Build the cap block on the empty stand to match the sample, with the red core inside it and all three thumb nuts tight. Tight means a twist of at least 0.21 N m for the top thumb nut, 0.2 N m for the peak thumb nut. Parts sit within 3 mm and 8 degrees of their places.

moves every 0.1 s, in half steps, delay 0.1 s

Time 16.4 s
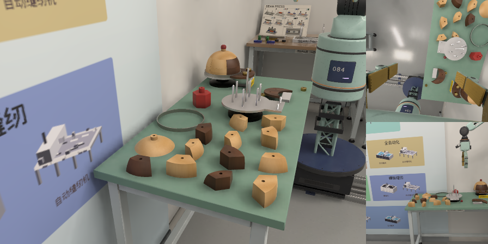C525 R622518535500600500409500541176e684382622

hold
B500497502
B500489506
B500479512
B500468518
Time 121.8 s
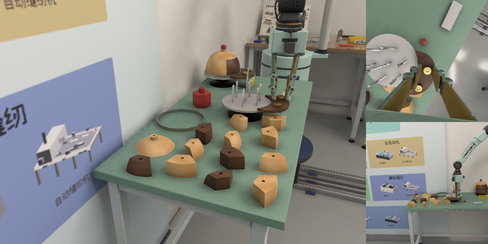C525 R592600530500600499599500488037e621433610

R500502500500458500500
R499500502500436500500
R500500500500424500500
R498500499500422500500
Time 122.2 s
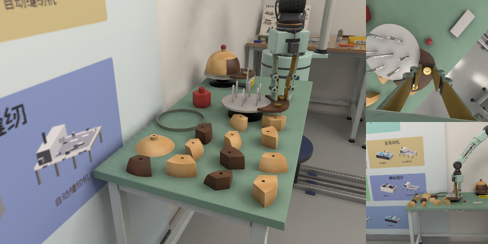C525 R593601530500600500598500519036e621433610

R500500500500422500500
R500500500500422500500
R500500500500422500500
R500500500500422500500
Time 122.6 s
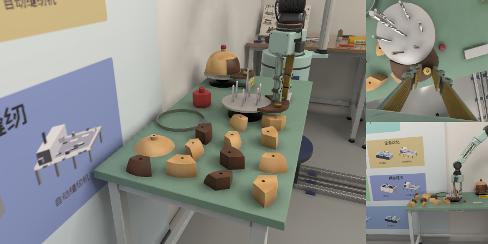C525 R592601530500600500570500572036e621434610

R500500500500422500500
R500500500500422500500
R500500500502424501500
R500500500502424501500
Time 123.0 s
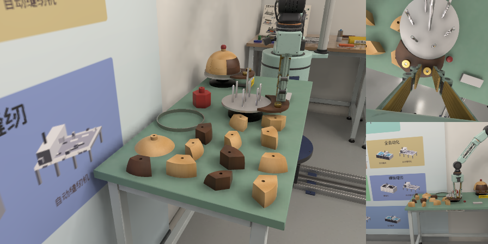C525 R592601530500600500516500599036e621434610

R500500500500422500500
R500502500500422500500
R500500500500422500500
R500500500500422500500
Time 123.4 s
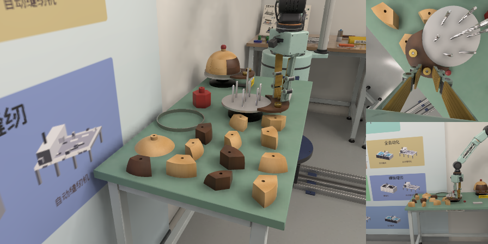C525 R592601530500600500457500590036e621434610

R500500500500422500500
R500500500500424500500
R500500500500424500500
R500500500500422500500
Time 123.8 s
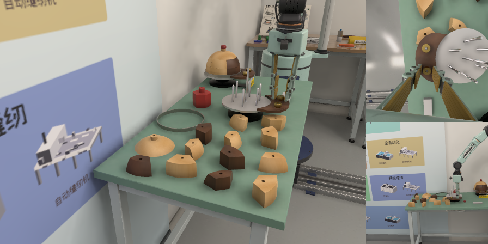C525 R592601530500600500413500550036e621434610

R500500500500422500500
R500500500500422500500
R500500500500422500500
R500500500500422500500
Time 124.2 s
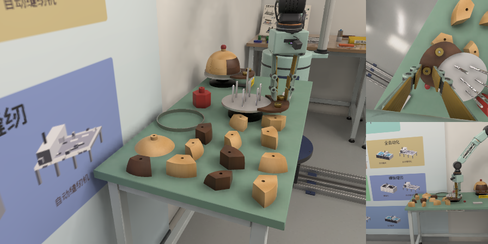C525 R592601530500600500400500491036e621434610

R500500500500422500500
R500500500500422500500
R500500500500422500500
R500500500500422500500
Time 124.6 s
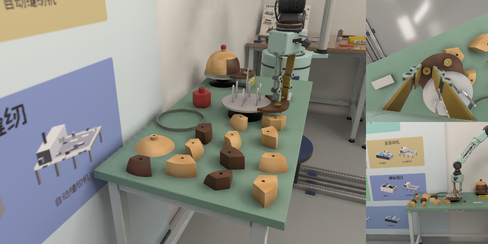C525 R592601530500600500423500436036e621434610

R500500500500422500500
R500500500500422500500
R500500500500424500500
R500500500500422500500
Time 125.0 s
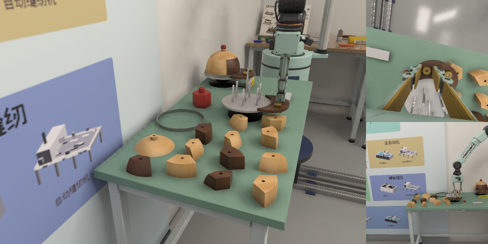C525 R592601530500600500474500404036e621434610

R500500500500422500500
R500500500500422500500
R500500500500422500500
R500500500500424500500
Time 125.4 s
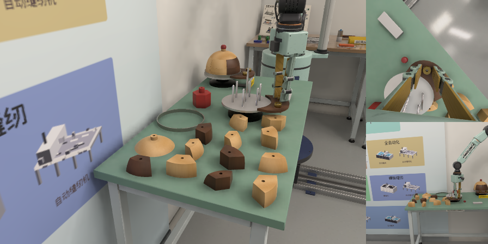C525 R592601530500600500534500406036e621434610

R500500500500422500500
R500500500500426500500
R500500500500454500500
R500500500500484500500
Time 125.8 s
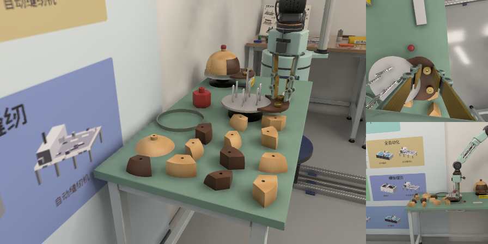C525 R592601530500600500581500441036e621434610

hold
R500500500500500500463
hold
hold
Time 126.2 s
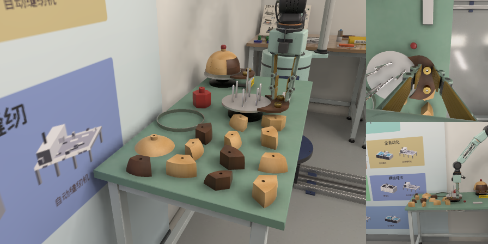C525 R593601530500600500585500447036e621434610

hold
hold
hold
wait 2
R500500500500536500500
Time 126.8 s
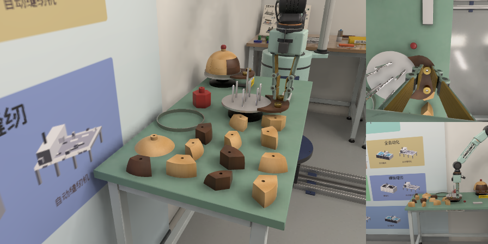C525 R593601530500600500585500447025e621434610

R500500500500570500500
R500500500500580500500
R500500500500578500500
R500500500500580500500
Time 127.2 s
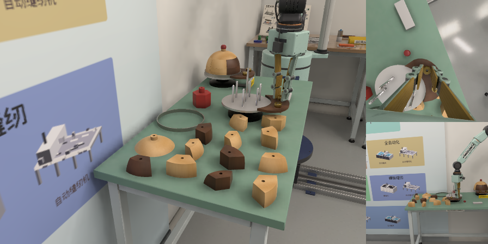C525 R592601530500600500549500413025e621434610

R500500500500578500500
R500500500500578500500
R500500500500580500500
R501500498500580500500
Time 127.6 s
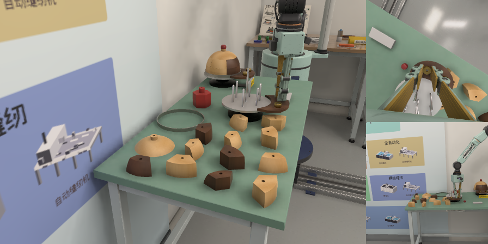C525 R592601530500600500490500401025e620434610

R500500497500578500500
R500500497500578500500
R500500497499580502500
R500500497499580502500
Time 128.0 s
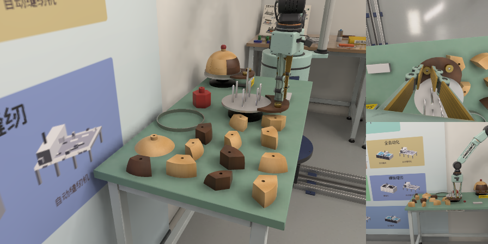C525 R592601530500600500434500425025e620434610

R500498497500580500500
R500498497498578499500
R500498497500578500500
R498498496500580500500
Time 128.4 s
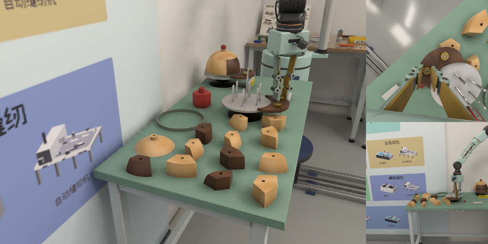C525 R593601530500600500403500477025e621434610

R498498496499580502500
R498498496497580500500
R498498496497580500500
R497498497499578502500
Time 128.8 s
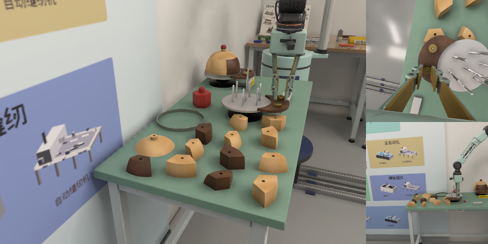C525 R593601530500600501408500538025e621434610

R497498497499578502500
R497498497499578502500
R497498497500580500500
R497498497500580500500
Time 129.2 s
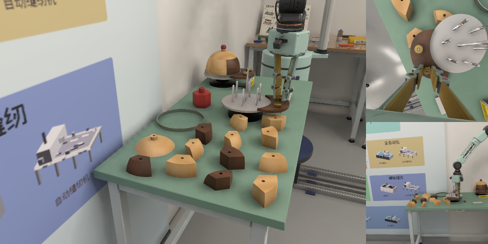C525 R593601530500600500446500584025e621434610

R497498497499580502500
R497498497499578502500
R497498497499578502500
R496498499500580500500
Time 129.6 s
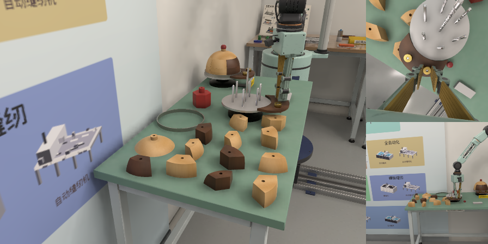C525 R593601530500600500505500600025e621434610

R496498499500580500500
R496498499500580500500
R497498500500578503500
R497498500502578501500
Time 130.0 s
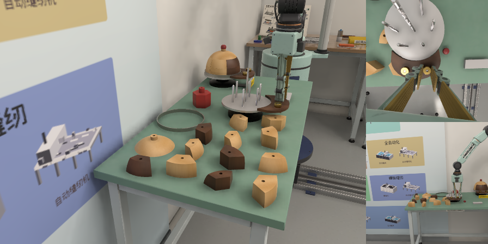C525 R593601530501600500563500578025e620434610

R497498500500578500500
R497498500500580500500
R497498500500580500500
R497498500502578501500
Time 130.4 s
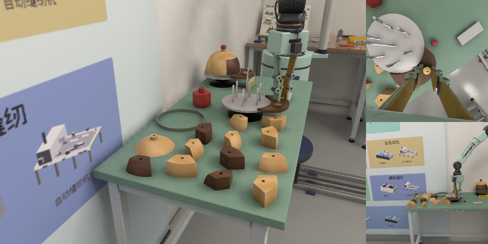C525 R593601530500600500596500528025e620434610

R497498500500568500500
R497498500500538500500
hold
hold
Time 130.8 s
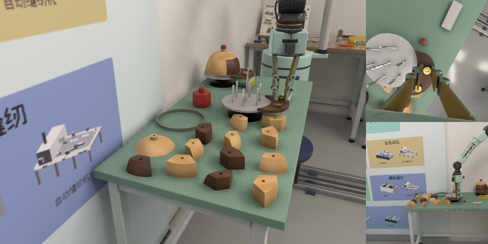C525 R593601530500600500599500488025e620434610

R500500500500500500500
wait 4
R500500500500500500511
hold
hold
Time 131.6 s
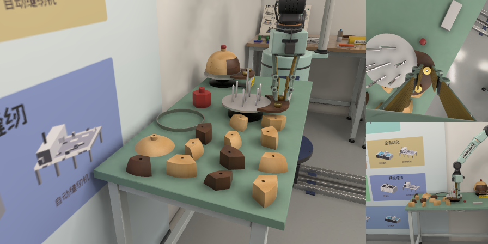C525 R593601530500600500599500487030e621434610

hold
R500500500500494500500
R499500502500482500500
R497500500500464500500
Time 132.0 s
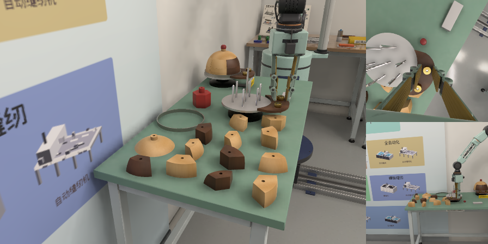C525 R593601530500600500600500491036e621434610

R498500499500440500500
R500500500500426500500
R502500501500422500500
R500500500500422500500
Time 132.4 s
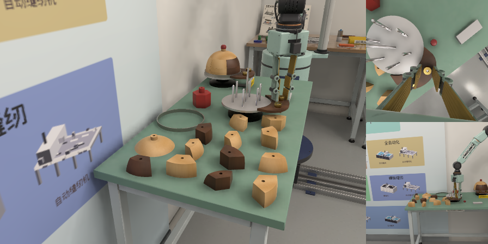C525 R592601530500600500593500538036e620434610

R500500500500422500500
R500500500500422500500
R500500500500422500500
R500500500500422500500
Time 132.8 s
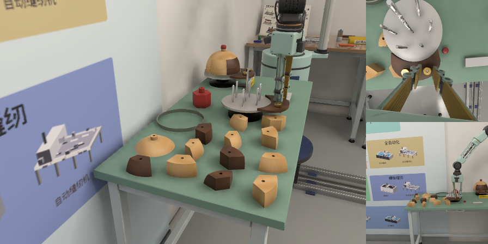C525 R592601530500600500554500584036e621434610

R500500500500422500500
R500500500500424500500
R500500500500424500500
R500500500500422500500
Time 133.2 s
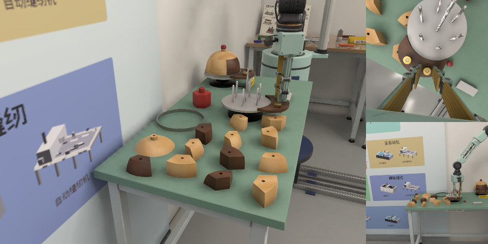C525 R592601530500600500497500600036e621434610

R500500500500422500500
R500500500500422500500
R500500500500422500500
R500500500500424500500
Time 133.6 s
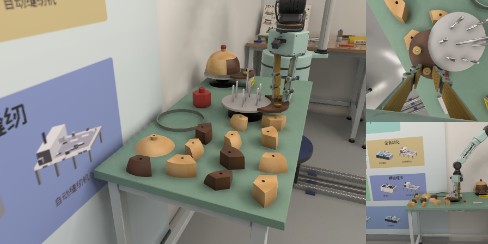C525 R592601530500600500440500580036e621434610

R500500500500422500500
R500500500500422500500
R500500500500422500500
R500500500500422500500
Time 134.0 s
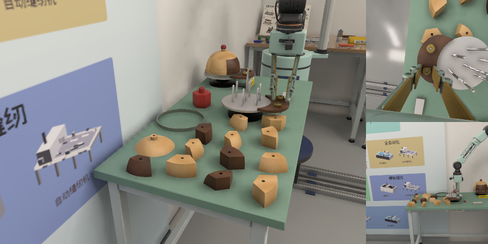C525 R592601530500600500405500532036e621434610

R500500500500422500500
R500500500500424500500
R500500500500422500500
R498500499500422500500
